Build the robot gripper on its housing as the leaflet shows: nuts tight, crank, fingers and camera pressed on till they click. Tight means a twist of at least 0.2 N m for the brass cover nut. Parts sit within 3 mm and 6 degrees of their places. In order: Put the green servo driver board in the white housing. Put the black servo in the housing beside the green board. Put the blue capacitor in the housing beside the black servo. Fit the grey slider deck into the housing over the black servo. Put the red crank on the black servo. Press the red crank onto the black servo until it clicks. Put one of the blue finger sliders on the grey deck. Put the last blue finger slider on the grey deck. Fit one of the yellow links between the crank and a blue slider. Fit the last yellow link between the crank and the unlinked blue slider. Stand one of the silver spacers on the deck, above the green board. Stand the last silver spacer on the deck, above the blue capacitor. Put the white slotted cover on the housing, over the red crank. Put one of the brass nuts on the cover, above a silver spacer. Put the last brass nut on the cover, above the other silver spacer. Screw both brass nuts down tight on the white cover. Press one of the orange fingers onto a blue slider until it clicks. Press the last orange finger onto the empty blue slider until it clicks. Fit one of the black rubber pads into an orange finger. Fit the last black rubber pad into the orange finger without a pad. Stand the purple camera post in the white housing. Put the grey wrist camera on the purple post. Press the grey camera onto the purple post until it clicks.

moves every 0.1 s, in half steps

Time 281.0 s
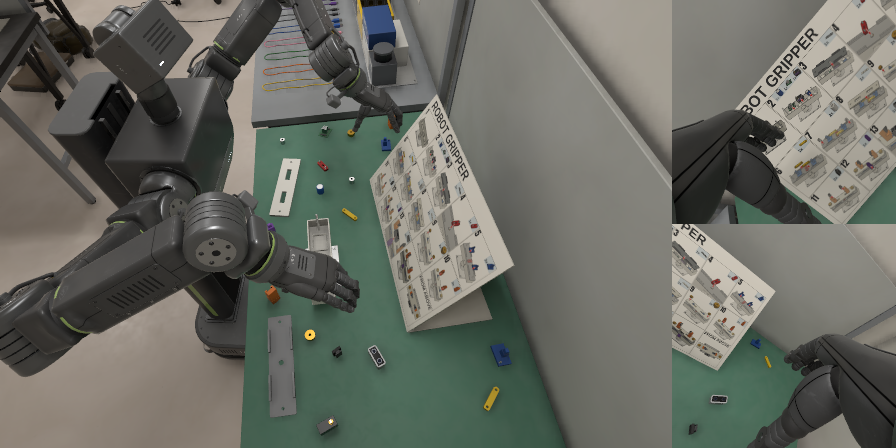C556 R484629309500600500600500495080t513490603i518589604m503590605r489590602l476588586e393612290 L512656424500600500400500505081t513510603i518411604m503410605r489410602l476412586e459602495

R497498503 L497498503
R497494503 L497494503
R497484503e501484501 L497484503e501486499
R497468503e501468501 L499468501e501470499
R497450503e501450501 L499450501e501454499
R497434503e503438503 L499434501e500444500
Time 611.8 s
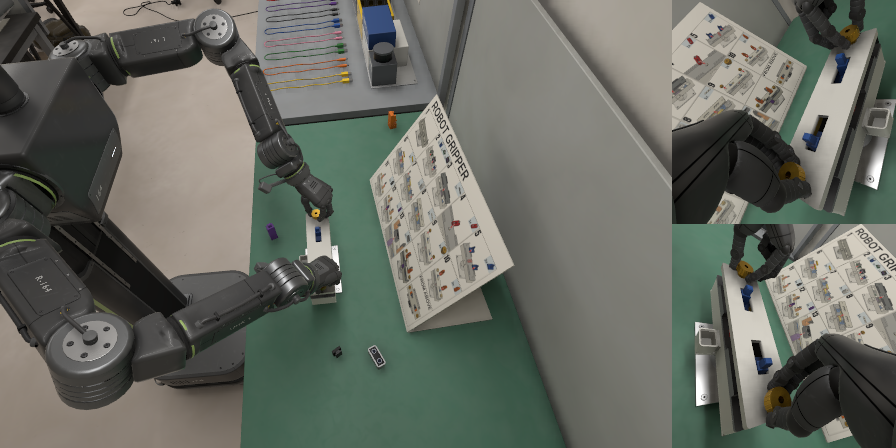C556 R478694343500600500564500577014t507518605i520544606m505546605r492533550l482533545e413619281 L475695389500600500413500549014t517482605i520455606m505455604r492466550l482467544e422616460

L501498501
Ri493476485m498478485r499501499l500501499
Lt499452473r500499499l500499499
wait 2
R501498504500510500500t515549471r500501499l500501499e506486506 L501498501500510500500
R503498503500520500500 L500498500500520500500t498452473i493523487r499499499
R503498503500528500500 L500498500500530500500
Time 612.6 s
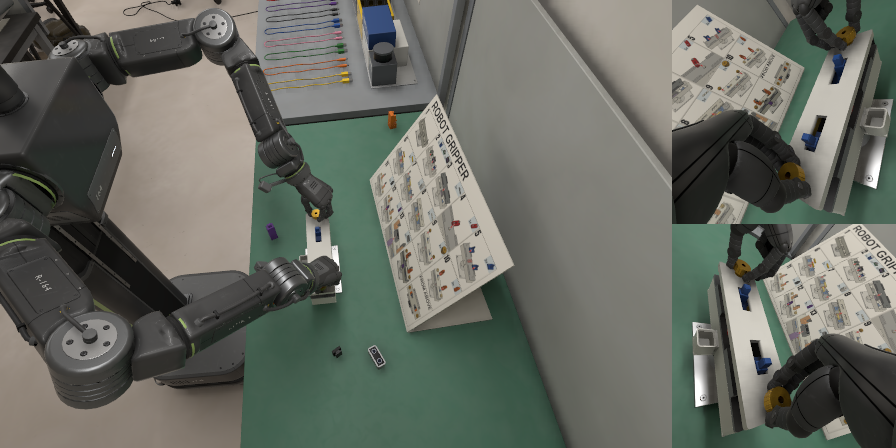C556 R478694343500600500565500576014t508518604i521544605m505546605r491535548l482535543e413618282 L474695389500600500414500551014t517482605i520455605m505455604r492465548l482465543e422615459

R503498503500532500500 L501498501499532499500
L501498501499524499500t498452473i493521488r500499499
hold
L503498503
R501498504499504499500t516550470i493475485r500501500
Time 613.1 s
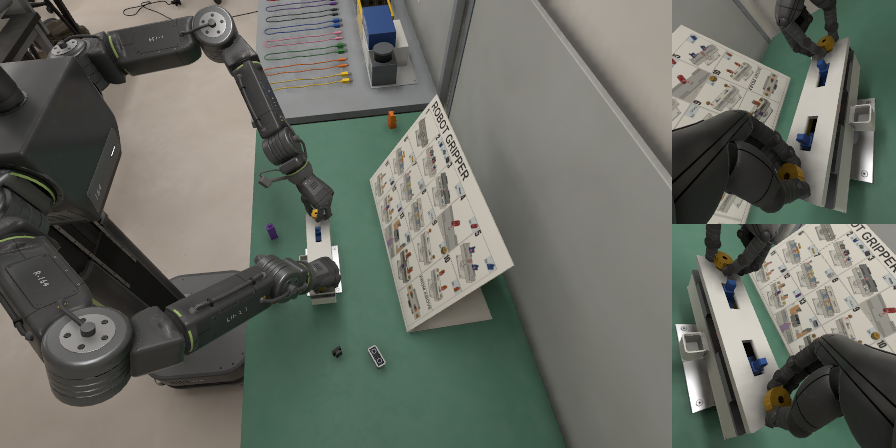C556 R478694343500600500576500565014t508518604i521544605m505546605r491535547l482535543e413615282 L474695389500600500423500563014t517482605i521456605m505455604r491464547l482465543e422614460

hold
hold
R501498504 Lt496452473
hold
hold
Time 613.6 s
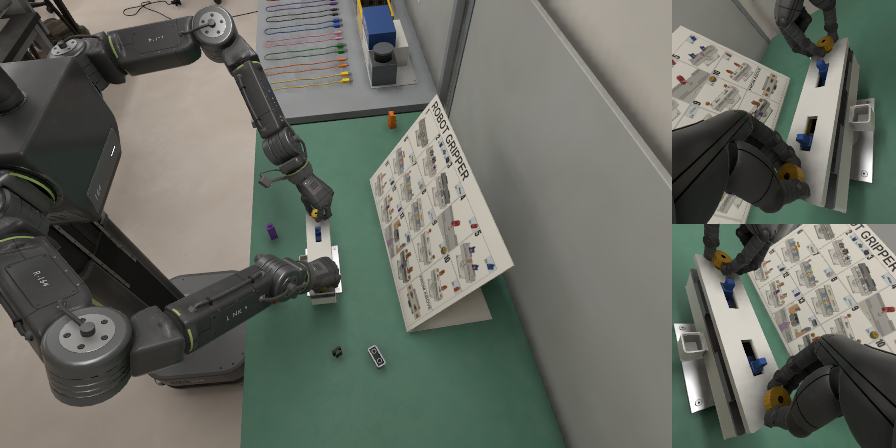C556 R478694343500600500576500565015t509518605i520544606m505546605r492536547l482535543e413615282 L474695389500600500423500564014t516482605i521457605m505455604r491464547l482465543e422614460

R501498504500510500500 L503498503501512499500
R503498503500520500500 L503498503501522499500i494520489e500502500
R503498503500528500500 L503498503500530500500e499514507
R503498503500530500500t516550470i493474484 L503498503499530499500
R503498503 L503498503499524499500
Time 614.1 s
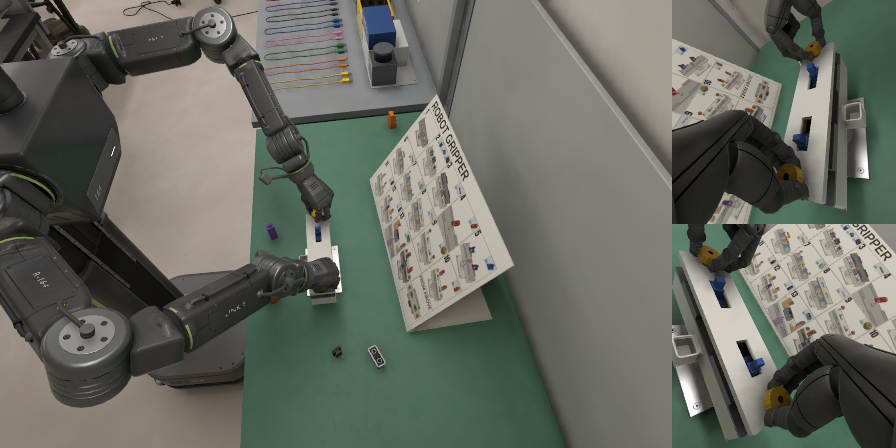C556 R478694342500600500581500558015t509518605i520544606m505546605r492536547l482535543e413616282 L474695388500600501429499571014t515482605i520456605m505454605r491464547l482465543e422615460

R503498503501514499500
L504498501
hold
hold
hold
